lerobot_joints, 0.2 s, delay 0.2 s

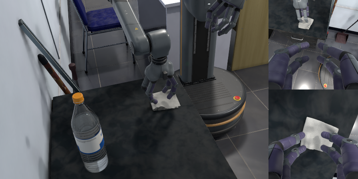R joints -35 118 17 88 -66 73 86, 579 -463 47, -4 -1 -100, -18 98 0, 44, tips 22 -31 176, 22 32 176, -22 32 176, -22 -32 176. L joints 98 32 -79 110 -80 66 -88, 446 -173 240, 12 -57 -81, -98 -20 0, 23, tips 22 21 176, 22 -21 176, -22 -21 176, -22 21 176. Torso joints 428. Camera 1479 -692 817, -78 11 -62, 21 97 -10
{"right_j1.pos": -35.2, "right_j2.pos": 117.6, "right_j3.pos": 16.5, "right_j4.pos": 87.8, "right_j5.pos": -65.7, "right_j6.pos": 73.2, "right_j7.pos": 85.7, "right_grip.pos": 29, "right_thumb_x.pos": 22.0, "right_thumb_y.pos": -31.5, "right_thumb_z.pos": 175.7, "right_index_x.pos": 22.1, "right_index_y.pos": 31.6, "right_index_z.pos": 175.7, "right_middle_x.pos": -22.1, "right_middle_y.pos": 31.6, "right_middle_z.pos": 176.1, "right_ring_x.pos": -22.1, "right_ring_y.pos": -31.6, "right_ring_z.pos": 176.0, "left_j1.pos": 98.0, "left_j2.pos": 31.7, "left_j3.pos": -79.5, "left_j4.pos": 110.4, "left_j5.pos": -79.7, "left_j6.pos": 65.9, "left_j7.pos": -88.0, "left_grip.pos": 15, "left_thumb_x.pos": 22.1, "left_thumb_y.pos": 21.0, "left_thumb_z.pos": 175.6, "left_index_x.pos": 22.1, "left_index_y.pos": -20.8, "left_index_z.pos": 175.6, "left_middle_x.pos": -22.1, "left_middle_y.pos": -20.9, "left_middle_z.pos": 175.9, "left_ring_x.pos": -22.1, "left_ring_y.pos": 20.6, "left_ring_z.pos": 176.1, "t1.pos": 428.2}

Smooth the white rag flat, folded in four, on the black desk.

{"right_j1.pos": -35.7, "right_j2.pos": 116.7, "right_j3.pos": 16.3, "right_j4.pos": 86.5, "right_j5.pos": -65.2, "right_j6.pos": 73.3, "right_j7.pos": 83.8, "right_grip.pos": 29, "right_thumb_x.pos": 22.0, "right_thumb_y.pos": -31.8, "right_thumb_z.pos": 175.8, "right_index_x.pos": 22.1, "right_index_y.pos": 32.1, "right_index_z.pos": 175.3, "right_middle_x.pos": -22.1, "right_middle_y.pos": 32.6, "right_middle_z.pos": 175.7, "right_ring_x.pos": -22.1, "right_ring_y.pos": -32.5, "right_ring_z.pos": 175.6, "left_j1.pos": 98.0, "left_j2.pos": 31.7, "left_j3.pos": -79.5, "left_j4.pos": 110.4, "left_j5.pos": -79.7, "left_j6.pos": 65.8, "left_j7.pos": -88.0, "left_grip.pos": 15, "left_thumb_x.pos": 22.1, "left_thumb_y.pos": 21.0, "left_thumb_z.pos": 175.6, "left_index_x.pos": 22.1, "left_index_y.pos": -20.9, "left_index_z.pos": 175.5, "left_middle_x.pos": -22.1, "left_middle_y.pos": -20.9, "left_middle_z.pos": 176.0, "left_ring_x.pos": -22.1, "left_ring_y.pos": 20.5, "left_ring_z.pos": 176.2, "t1.pos": 428.2}
